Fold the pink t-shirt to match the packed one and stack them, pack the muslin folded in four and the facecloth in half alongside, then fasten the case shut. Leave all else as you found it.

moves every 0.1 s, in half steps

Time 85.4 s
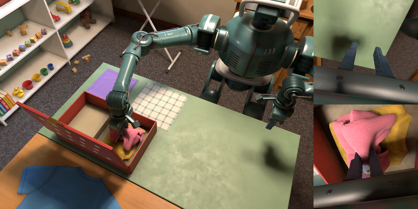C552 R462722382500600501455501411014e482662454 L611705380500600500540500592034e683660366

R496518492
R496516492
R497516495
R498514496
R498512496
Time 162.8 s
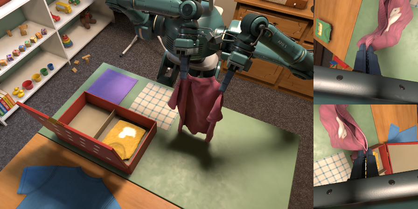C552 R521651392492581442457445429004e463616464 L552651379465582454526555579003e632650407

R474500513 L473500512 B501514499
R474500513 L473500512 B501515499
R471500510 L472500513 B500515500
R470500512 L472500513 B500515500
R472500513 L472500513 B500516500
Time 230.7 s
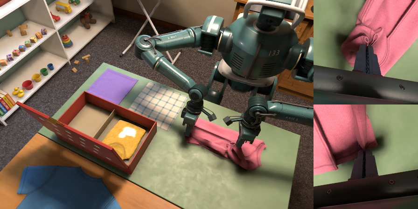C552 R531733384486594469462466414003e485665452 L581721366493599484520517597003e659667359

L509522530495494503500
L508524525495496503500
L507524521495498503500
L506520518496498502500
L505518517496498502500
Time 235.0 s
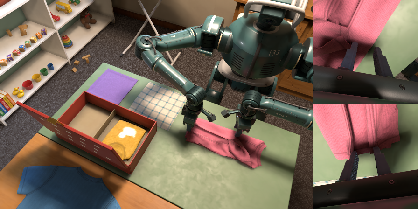C552 R535732395500600500460500408032e486663450 L586731387499600498515502599033e656674359

R500486500 L496488502
R499478502 L496480502
R497474503 L496472502501500498500
R496468502 L495466503
R496464499 L493462502e494474501
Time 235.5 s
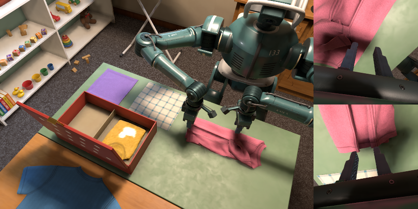C552 R535725395500600500460500408032e486661451 L585724388500600499515501599033e654671359

R496460499 L495458503502500501500e496472502
R497460500 L496458502
R497474500 L497474500501500498500
hold
R500500500
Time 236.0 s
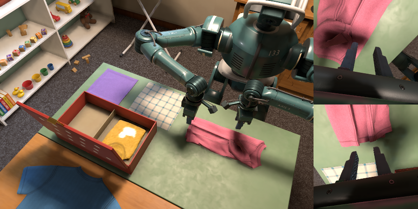C552 R534718395500600500460500409032e486658452 L584717388500600500515500599033e653666359

hold
hold
R500500503500504500500 L497498495500504500500
R501500506498506499500 L494496488500508500500
R501500508498508499500 L494496485500510500500
R501500508497510500500 L493496484502510501500
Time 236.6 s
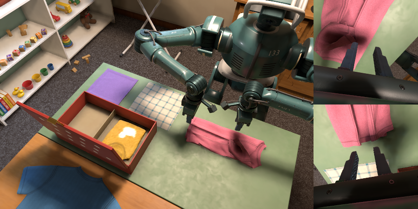C552 R534718396500600499455499411032e485658453 L583716385500600500521500598033e653666359

R501500508497510500500 L491494483502512501500
R501500508499510502500 L489494481500514500500
R501500511500512500500 L487494482500514500500
R503500512498514499500 L486494479500516500500
R503500512497516500500 L486494476500518500500
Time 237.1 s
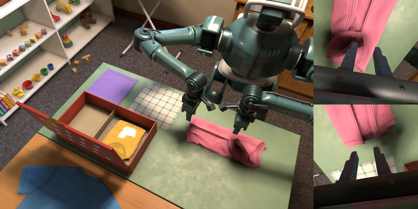C552 R535718399500600497445498416032e485658456 L580715380500600501534499594033e652666360

R503500512497518500500e496494512 L484494475502520501500
R503502515497518500500e497492513 L481494472502522501500
R503500515494520501500 L478494472500524500500
R503500515494522501500 L477496471500526500500
R503500515496524499500 L474494472502528501500
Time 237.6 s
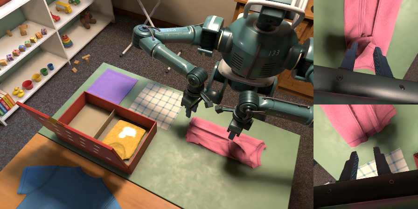C552 R536718403499600493430494428032e484657460 L574713372500600502554498584033e648666360

R505500517497524500500 L474496472503528500500
R505500517496526502500 L473496473502530501500
R503500515494528501500 L472498477502534501500
R504500514496530499500 L474498482500534500500
R504500511496530499500 L473498486500536500500
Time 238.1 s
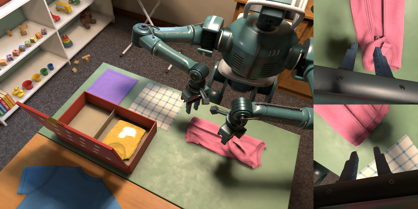C552 R537718407497599490414492449032e483657462 L567712366502600504577496564033e641667362

R502500510494530501500 L473498492502536501500e473492509
R504500508494530501500 L474500500502536501500
R502500507494532498500 L478500505502536501500
R503502505494532498500 L475502508502536501500
R503504503494530498500e499496502 L473506512503536503500
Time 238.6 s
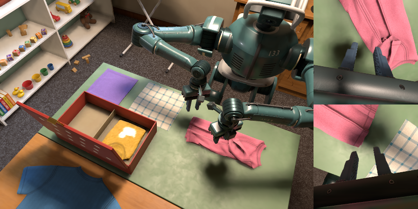C552 R538719409494599486403491477032e482658464 L560712367502600505594496534033e634666364

R503506503495530496500 L468510515503536503500
R504506501494530495500 L466512517500534503503
R506508502494528498500 L463514517500532503500
R506506502494526498500 L463514517502532501500
R506508499495524496500 L463514517502530501500
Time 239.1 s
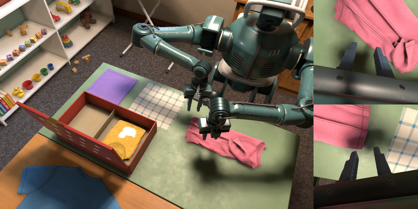C552 R539720409493598482400494503032e482658463 L551716371503600506600497503036e625668368

R506508499495524496500 L463514517502528501500
R506508499494522498500 L463516517503526503500
R506508499497520497500 L465516515502524501500
R506508499497520497500e505494491 L468514515500522503500
R504506498497518497500e503494493 L469514513500520503500
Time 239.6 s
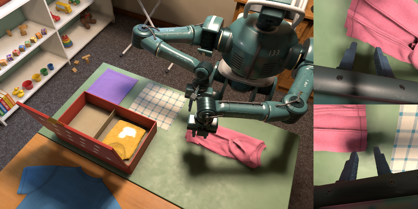C552 R540723409492598480403497523032e483658462 L542720375503600507598499480036e615671374

R504506498497514497500 L472512513502518501500
R504506498497514497500 L474512513502516501500
R503506500497512500500 L477512512500514503500
R503504500497512500500 L480510509499514502500
R503504500498510499500 L480508509500512500500
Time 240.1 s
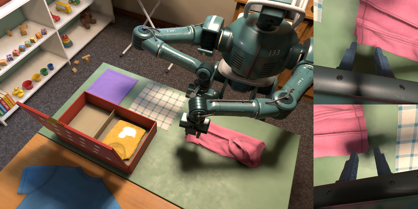C552 R541724409491597478406499535032e483659460 L535723378503600507594499466036e609672380

R503504500498508499500 L481508508500510500500
R504504498498508499500 L484508507502510501500
R503504500498508499500 L487508507502510501500
L492504504
R500500500
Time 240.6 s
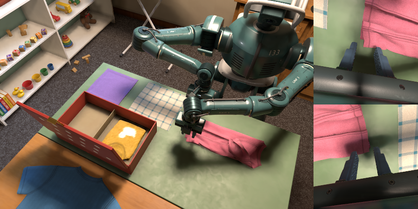C552 R542725409490597478408500540032e483659459 L532724380504600508591500460036e604673384

hold
hold
R500502500 L498504499
R498506499 L500506500
R498510499 L500510500
R500514500 L500514500
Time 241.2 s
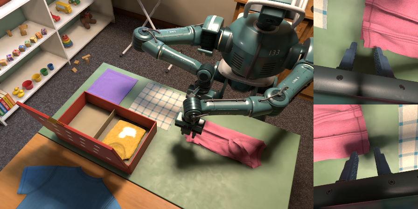C552 R542726409490597478408500540032e483660458 L532726380504600508592500460036e604674384

R500518500 L499518502
R498520499499500502500 L500520503
R498522499 L502522501
R501522498 L500524500
R498522499498500499500 L500524500501500498500
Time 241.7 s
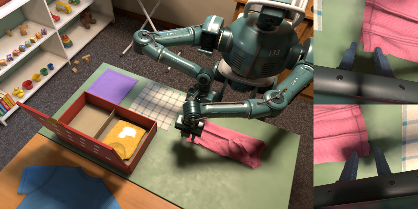C552 R542731408490597477408500540032e483663457 L532731380504600508592500460036e604677384

R498522499 L499520502501500498503
R498518499 L500516503
R500514500499500502500 L502514501502500501500
R500510500 L500512500
R500508500 L500510500
